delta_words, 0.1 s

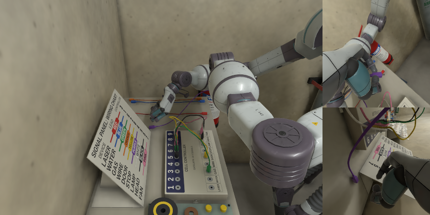R -79 678 921, -79 61 2, -3 0 -100, 8, tips 24 38 133, 26 79 136, 9 54 93. L 240 564 902, -16 98 6, -35 0 -94, 1, tips 24 -43 133, 27 -72 136, 9 -55 79. Base. Camera 761, -2 56 83, 100 3 0

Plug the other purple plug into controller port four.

R right 1 down 28 ccw 3 tipleft 2t500500500i500500500m500500500 L right 0 close 1t502493497i501507496m500500500 B500500500
